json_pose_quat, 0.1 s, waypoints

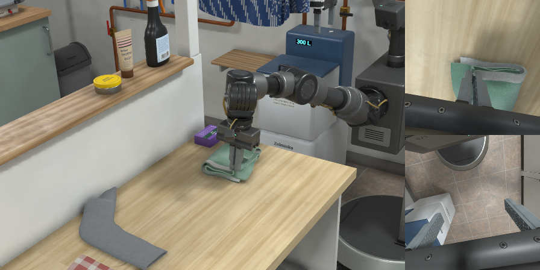R 313 51 207, 0 0 -100, 0 100 0, 110. L 200 867 38, 9 6 -99, 100 1 9, 5. Camera -604 2133 879, 52 -73 -44, -82 -57 -4
{"right": {"position": [0.313, 0.051, 0.207], "rotation": [0.000, 0.001, -1.000, 0.000], "gripper": 0.110}, "left": {"position": [0.200, 0.867, 0.038], "rotation": [0.011, 0.702, 0.710, 0.051], "gripper": 0.005}}

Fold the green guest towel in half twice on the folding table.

{"right": {"position": [0.313, 0.050, 0.207], "rotation": [0.000, 0.000, -1.000, 0.000]}, "left": {"position": [0.188, 0.865, 0.036], "rotation": [0.008, 0.703, 0.709, 0.043], "gripper": 0.000}}
